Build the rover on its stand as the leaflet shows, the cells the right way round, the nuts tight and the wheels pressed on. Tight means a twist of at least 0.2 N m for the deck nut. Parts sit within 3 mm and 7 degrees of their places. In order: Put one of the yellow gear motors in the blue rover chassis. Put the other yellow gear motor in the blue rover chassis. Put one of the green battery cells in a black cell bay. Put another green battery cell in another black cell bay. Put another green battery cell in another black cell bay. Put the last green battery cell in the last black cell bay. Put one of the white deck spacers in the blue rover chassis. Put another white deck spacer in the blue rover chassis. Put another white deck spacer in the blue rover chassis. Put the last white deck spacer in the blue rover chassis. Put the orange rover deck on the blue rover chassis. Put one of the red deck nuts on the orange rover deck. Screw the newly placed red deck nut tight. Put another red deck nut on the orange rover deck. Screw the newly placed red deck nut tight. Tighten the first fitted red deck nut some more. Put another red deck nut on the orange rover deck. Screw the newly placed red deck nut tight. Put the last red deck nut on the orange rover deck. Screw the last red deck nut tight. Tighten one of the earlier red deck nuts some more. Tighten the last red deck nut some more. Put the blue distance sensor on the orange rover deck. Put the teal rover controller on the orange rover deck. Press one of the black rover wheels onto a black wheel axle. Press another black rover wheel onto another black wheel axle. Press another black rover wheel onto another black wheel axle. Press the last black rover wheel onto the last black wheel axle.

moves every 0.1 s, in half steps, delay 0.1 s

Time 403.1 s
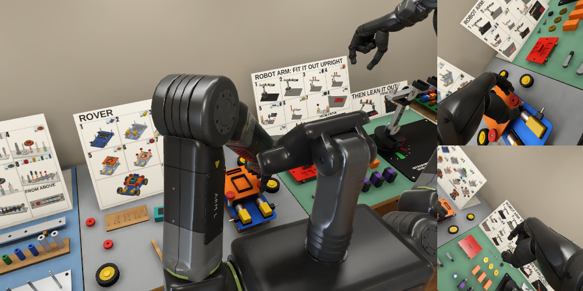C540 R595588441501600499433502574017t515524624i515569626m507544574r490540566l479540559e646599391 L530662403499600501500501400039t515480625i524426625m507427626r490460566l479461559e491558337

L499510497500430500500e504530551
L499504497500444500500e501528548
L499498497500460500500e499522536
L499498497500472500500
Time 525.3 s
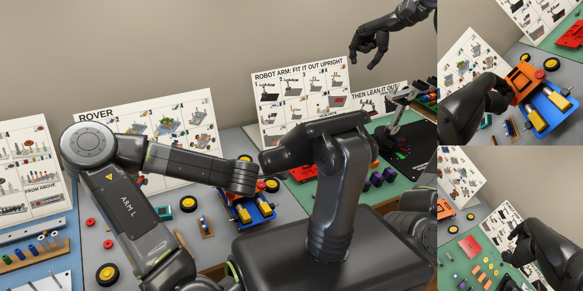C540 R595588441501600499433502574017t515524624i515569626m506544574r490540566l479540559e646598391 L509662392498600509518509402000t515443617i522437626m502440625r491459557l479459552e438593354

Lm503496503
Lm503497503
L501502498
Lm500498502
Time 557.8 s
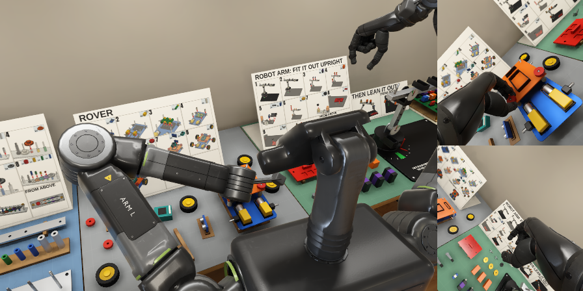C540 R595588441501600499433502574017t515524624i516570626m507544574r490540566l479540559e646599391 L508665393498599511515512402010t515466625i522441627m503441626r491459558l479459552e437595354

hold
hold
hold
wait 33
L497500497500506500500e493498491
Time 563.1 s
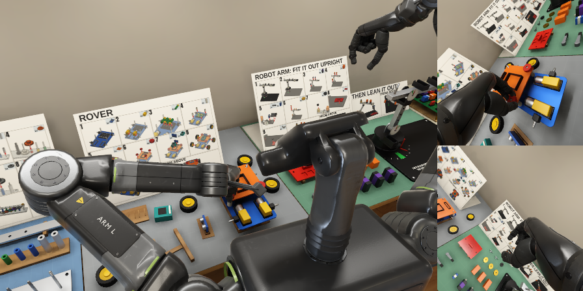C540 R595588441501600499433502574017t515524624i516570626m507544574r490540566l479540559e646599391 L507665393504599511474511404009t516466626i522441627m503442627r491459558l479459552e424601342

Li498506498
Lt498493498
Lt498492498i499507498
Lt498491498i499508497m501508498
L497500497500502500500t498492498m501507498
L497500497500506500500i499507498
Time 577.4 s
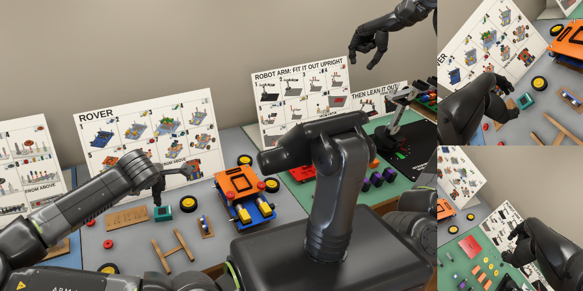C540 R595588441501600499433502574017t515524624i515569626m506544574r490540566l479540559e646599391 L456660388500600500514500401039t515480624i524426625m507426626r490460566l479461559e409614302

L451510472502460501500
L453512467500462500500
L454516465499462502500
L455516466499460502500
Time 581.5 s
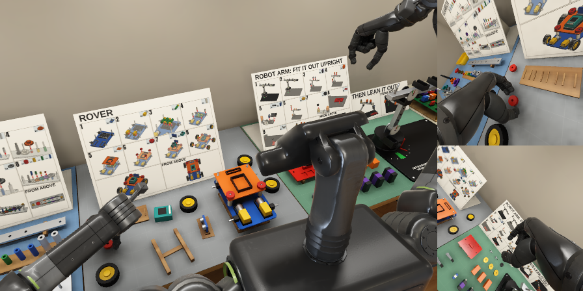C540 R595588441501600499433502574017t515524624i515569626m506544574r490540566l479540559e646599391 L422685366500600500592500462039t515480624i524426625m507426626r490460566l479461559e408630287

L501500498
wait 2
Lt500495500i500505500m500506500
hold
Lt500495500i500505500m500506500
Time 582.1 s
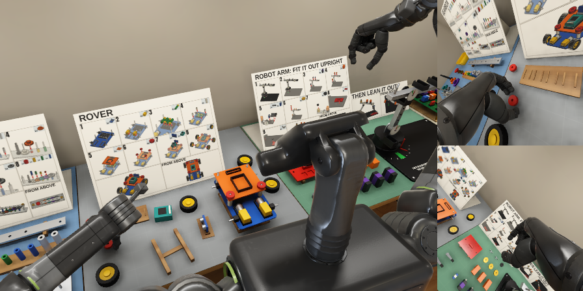C540 R595588441501600499433502574017t515524624i515569626m506544574r490540566l479540559e646599391 L422685366500600500592500462037t515479624i524427625m507427626r490460566l479461559e408630287

Lt500496500i500505500m500506500
Lt500496500i500505500m500506500
Li500505500m500506500
Lt500496500i500506500m500506500
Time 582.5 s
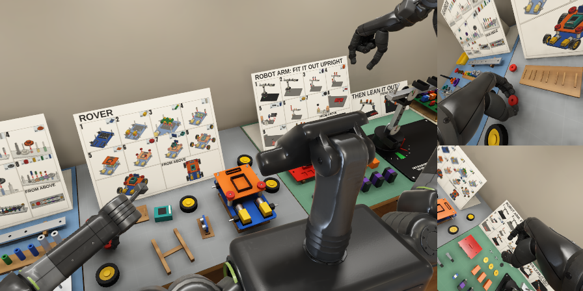C540 R595588441501600499433502574017t515524624i515569626m506544574r490540566l479540559e646599391 L422685366500600500592500462024t515473624i524434626m507435626r490460566l479461559e408630287

Lt500501500i500506500m500501499
Li500506500
Lt500495499i499501499m500503499
Lt501488498i499502499m499506499r500500498l500500498
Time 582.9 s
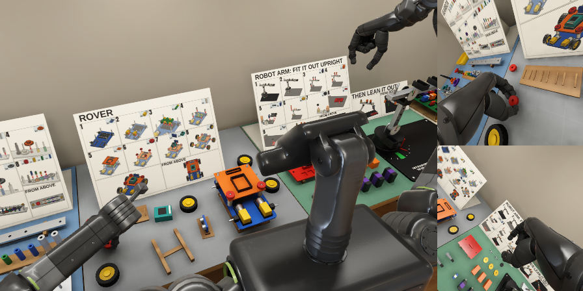C540 R595588441501600499433502574017t515524624i515569626m506544574r490540566l479540559e646599391 L422685366500600500592500462021t515474625i524439626m507438625r490460566l479461559e408630287

Lt501491498i499500499m500504499r500500497
Li500502499l500500497
Lt501492498i500504499m500505498r500500497
L501496498r500500497l500500498
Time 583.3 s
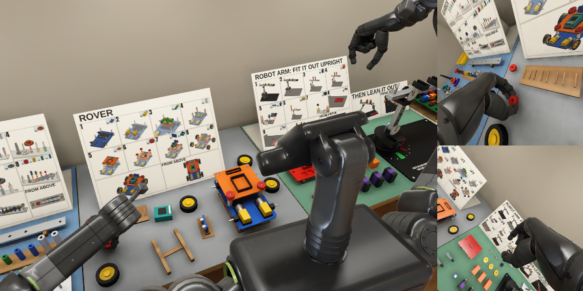C540 R595588441501600499433502574017t515524624i515569626m506544574r490540566l479540559e646599391 L422685366500600500592500462019t515472624i524438626m507439626r490460563l479461557e408630287

L501492498t500491498i499504499l501499498
L501486498r500500497l501499498
L502482501l500499498
L509472504r500499497l500500498
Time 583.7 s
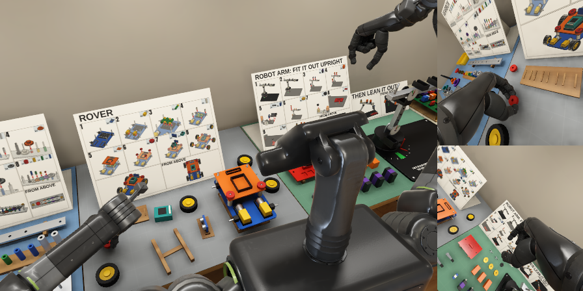C540 R595588441501600499433502574017t515524624i515569626m506544574r490540566l479540559e646599391 L422684366500600500592500462018t515472624i524438626m506439626r490460560l479460554e408630287

L516462508t501490498m500506498l500500498
L523448513l500499498
L528440517r499499499
L536440524
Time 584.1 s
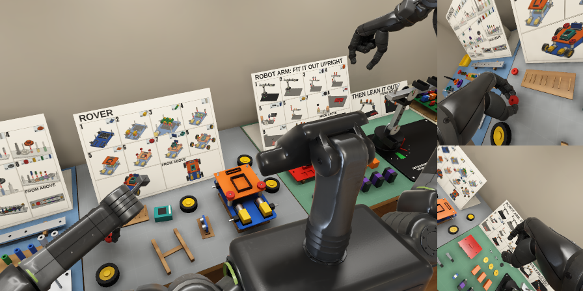C540 R595588441501600499433502574017t515524624i515569626m506544574r490540566l479540559e646599391 L424677368500600500592500462018t515472624i524438626m507439626r490459557l479459552e408627290

L542448529500498500500i499504498m499506497r499499499l500499499
L552460537t500489497r500499499
L563470543500496500500
L569478550r500499499
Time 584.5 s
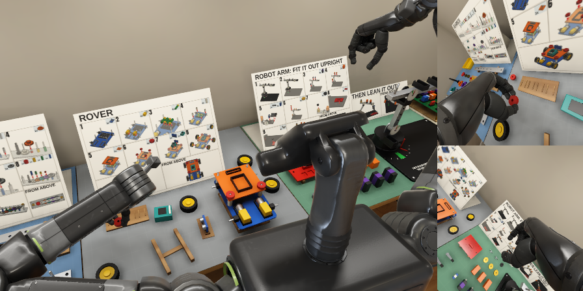C540 R595588441501600499433502574017t515524624i515569626m506544574r490540566l479540559e646599391 L432667373500600500593500463018t515472624i523438625m506440625r490458556l478458551e408618301

L572482553500496500500i500505499
L572484551m500506497
L571486549500496500500e540454597
L572484547
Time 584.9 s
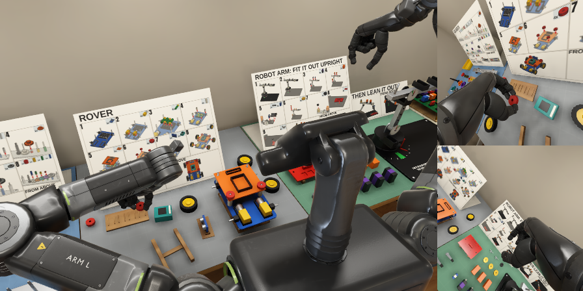C540 R595588441501600499433502574017t515524624i515569626m506544574r490540566l479540559e646599391 L446664384500600500594500465017t515472624i524439625m506440625r490457556l478458551e413608321

L573482545500496500500e556448584
L572480547e563446576
L570476551500496500500
L570478551501496498500e568460567
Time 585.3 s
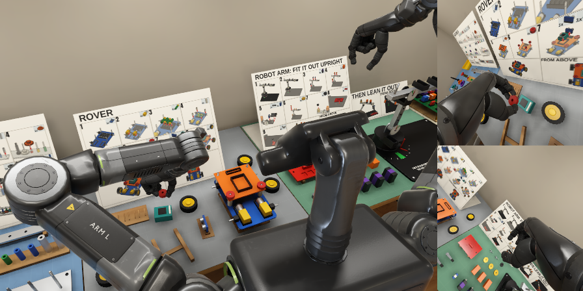C540 R595588441501600499433502574017t515524624i515569626m506544574r490540566l479540559e646599391 L460661393499600499594501467017t515472624i524439625m506440625r490457556l478458551e423598338

L570482551501496498500e575458561
L569482548
L566486545502498501500
L562494535e559492548
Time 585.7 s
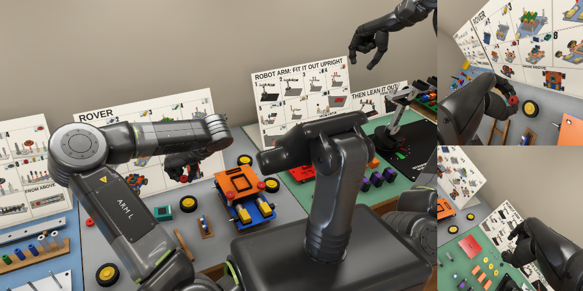C540 R595588441501600499433502574017t515524624i515569626m506544574r490540566l479540559e646599391 L474657404500600499595500469017t515472624i524439625m506440625r490457556l478458551e437590351

L554500527
L550500519501500498500
L549502519
L547504518
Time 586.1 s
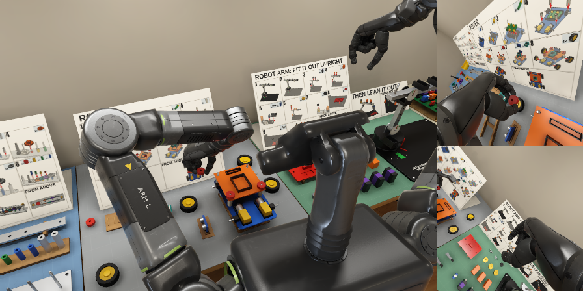C540 R595588441501600499433502574017t515524624i515569626m506544574r490540566l479540559e646599391 L486657410499600500595501470017t515472624i524439625m506440625r490457556l478458551e448589359

L542504518
L537504514
L530504512
L518508505
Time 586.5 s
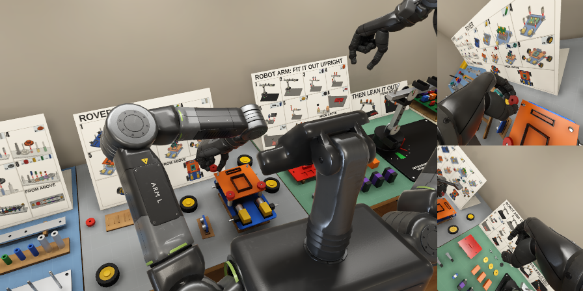C540 R595588441501600499433502574017t515524624i515569626m506544574r490540566l479540559e646599391 L495658414499600499595500470017t515472624i524439625m506440625r490457556l478458551e456591365

L506508502
L499506497
hold
hold
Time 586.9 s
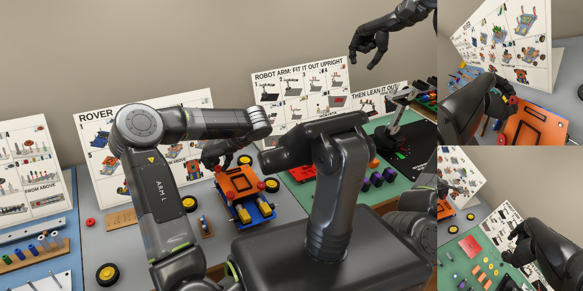C540 R595588441501600499433502574017t515524624i515569626m506544574r490540566l479540559e646599391 L497660415500600500595500470017t515472624i524439625m506440625r490457556l478458551e458592367

L499498497
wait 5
L497498497e503494497
hold
L497498497
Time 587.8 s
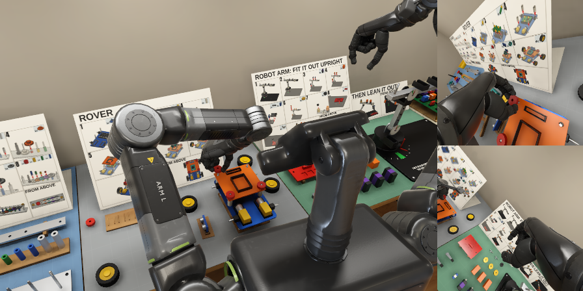C540 R595588441501600499433502574017t515524624i515569626m506544574r490540566l479540559e646599391 L497660415500600500595500470017t515472624i524439625m506440625r490457556l478458551e458591366

hold
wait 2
L499500497
hold
L499502497
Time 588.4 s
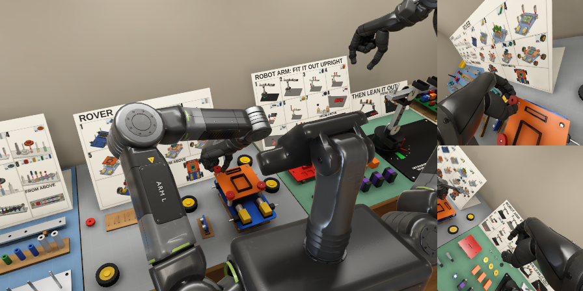C540 R595588441501600499433502574017t515524624i515569626m506544574r490540566l479540559e646599391 L497660415500600500595500470017t515472624i524439625m506440625r490457556l478458551e458591366

L501502498
L501504496
hold
L499504497
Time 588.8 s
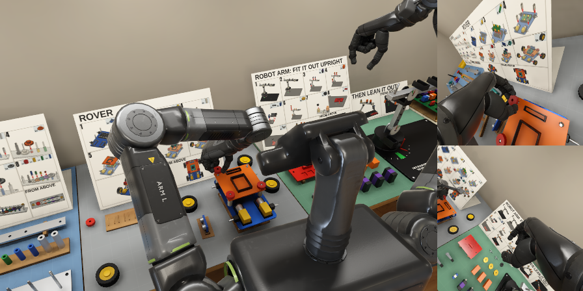C540 R595588441501600499433502574017t515524624i515569626m506544574r490540566l479540559e646599391 L497661415500600500595500470017t515472624i524439625m506440625r490457556l478458551e458591366

hold
L498504499
L499504497
L499506497
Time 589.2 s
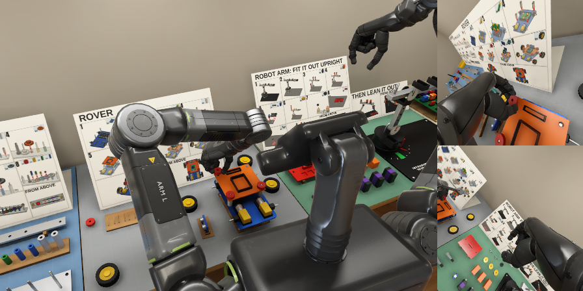C540 R595588441501600499433502574017t515524624i515569626m506544574r490540566l479540559e646599391 L497662415500600500595500470017t515472624i524439625m506440625r490457556l478458551e458592367

L499506497
L498504499
L498504499
hold
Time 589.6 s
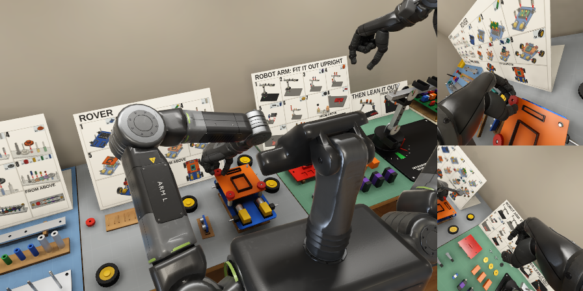C540 R595588441501600499433502574017t515524624i515569626m506544574r490540566l479540559e646599391 L497663415500600500595500470017t515472624i524439625m506440625r490457556l478458551e458593367

hold
L497500497
hold
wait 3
L497500497500508500500
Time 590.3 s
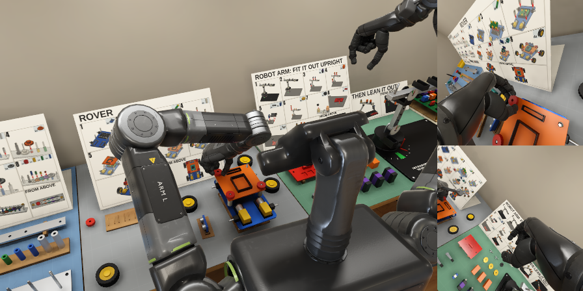C540 R595588441501600499433502574017t515524624i515569626m506544574r490540566l479540559e646599391 L497663415500600500595500470017t515472624i524439625m506440624r490457556l478458551e458593367

L497500497500516500500
L497500497500530500500
L499500497500544500500
L499500497500560500500e462496477
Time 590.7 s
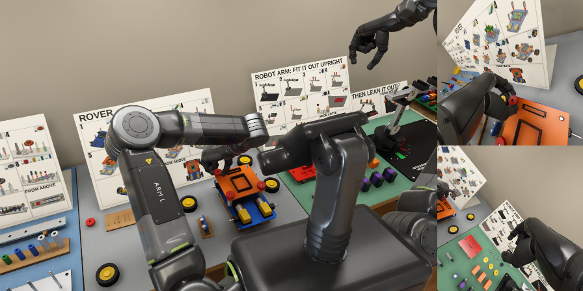C540 R595588441501600499433502574017t515524624i515569626m506544574r490540566l479540559e646599391 L497663415500600500591500457017t515472624i524439625m506440624r490457556l478458551e456593366

L498500499500574500500
L498500499500580500500
L500500500500582500500
L500500500501582498500e435518458
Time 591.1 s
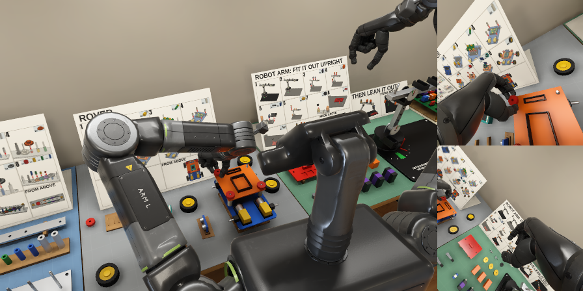C540 R595588441501600499433502574017t515524624i515569626m506544574r490540566l479540559e646599391 L497663415500600499560500420017t515472624i524439625m506440624r490457556l478458551e446593361

L500500500501582498500
L501500498503582499500
L501500498503582499500
L501500498501582498500e449534461
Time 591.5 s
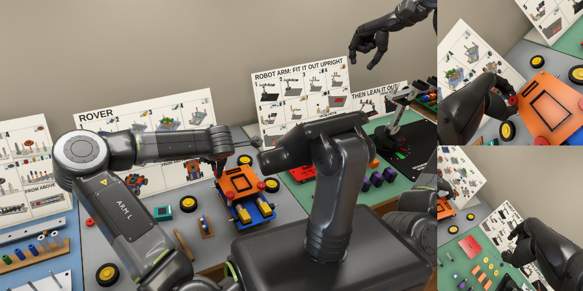C540 R595588441501600499433502574017t515524624i515569626m506544574r490540566l479540559e646599391 L498663416500600500510500401017t515472624i524439625m506440624r490457556l478458551e434598353

L501500498500582500500t500487497i498504499m500505499
L501500498500584500500
L501500498501582498500
L501502498501582498500e480544497
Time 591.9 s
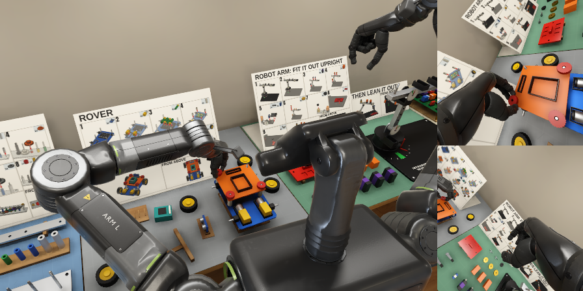C540 R595588441501600499433502574017t515524624i515569626m506544574r490540566l479540559e646599391 L498663416499600500457499410018t515472624i523439625m506440625r490457556l478458551e426604347

L501502498501582498500
L501500498501582498500
L501502498499582497500
L501502498498582499500
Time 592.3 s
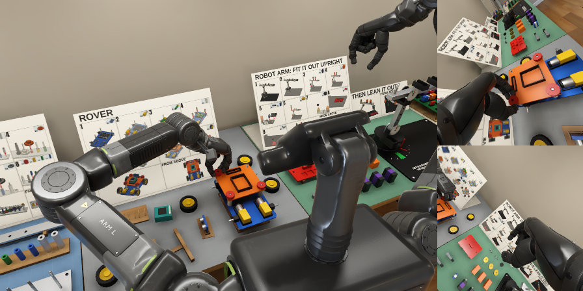C540 R595588441501600499433502574017t515524624i515569626m506544574r490540566l479540559e646599391 L499663416500600500416500446017t516472624i523438625m506440625r490457556l478458551e423613348

L501502498500582500500e526536544
L499502497501584498500t498488497
L499502497499584497500
L499502497498584499500e549518555
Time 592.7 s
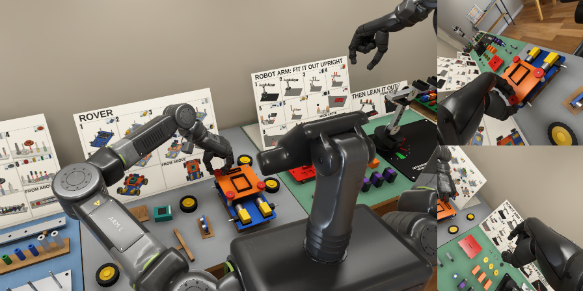C540 R595588441501600499433502574017t515524624i515569626m506544574r490540566l479540559e646599391 L499663415500600500400500497017t516471624i523438625m506440625r490457556l478458551e427621355

L499502497500582500500
L499502497500582500500
L499502497500582500500e564504550
L500502496499582502500
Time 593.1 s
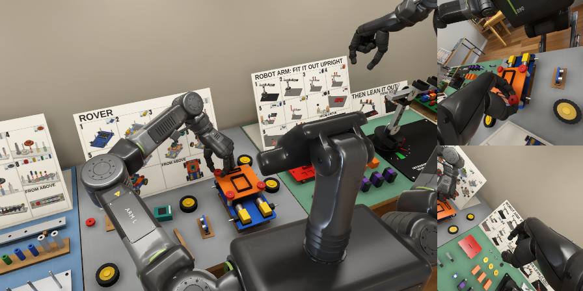C540 R595588441501600499433501574017t515524624i515569626m506544574r490540566l479540559e646599391 L499664415501600500413501550017t515471624i523438626m506440625r490457556l478458551e437624366

L500502496499584502500
L500502496500584500500e567496539
L499502497500582500500e565478532
L499502497500582500500e563452524
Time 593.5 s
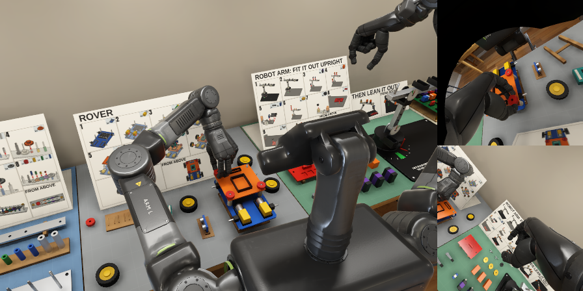C540 R595588441501600499433502574017t515524624i515569626m506544574r490540566l479540559e646599391 L499664414501600500452501588017t515471624i523438625m506440625r490457556l478458551e449624374

L499502497499582502500e564432516
L499502497499584502500e565426510
L499502497500580500500e561430504
L499502497500570500500e549450502
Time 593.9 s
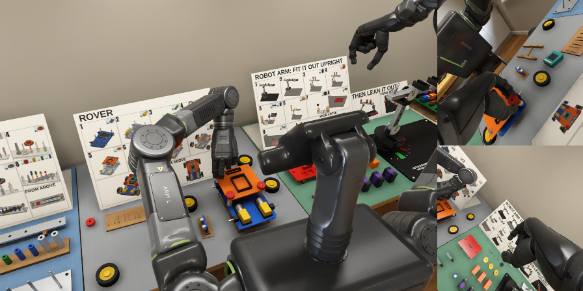C540 R595588441501600499433502574017t515524624i515569626m506544574r490540566l479540559e646599391 L499664414500600499498501600017t515471624i523438625m506440625r490457556l478458551e461612377

L499500497500558500500
L499500497500542500500e520482499
L498502495500528500500
L500500496
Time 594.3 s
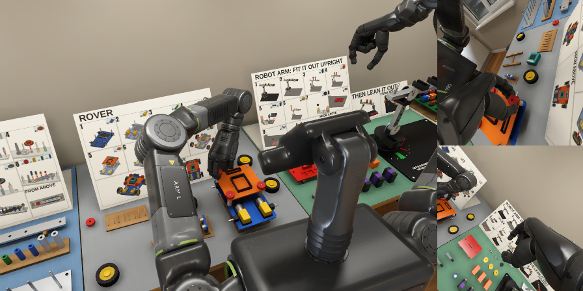C540 R595588441501600499433502574017t515524624i515569626m506544574r490540566l479540559e646599391 L498664414500600499539501592017t514471624i523438625m506440625r490457556l478458551e467605377

L500500496500506500500
hold
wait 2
Lt500494499i500502500m500503499
L500502496t499500500i500501500m500501500
